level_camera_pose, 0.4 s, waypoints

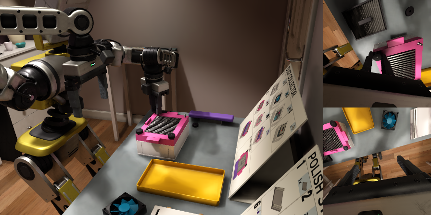R -200 287 661, 0 100 0, -37 0 -93, 110. L -46 451 944, 0 100 1, 62 1 -78, 24. Base. Camera 1351, -2 43 90, 100 6 0
R450572415500600500463500407110 L489613486500600501562501422024 B500500500

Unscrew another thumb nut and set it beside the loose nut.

L489613486500600501562501422037
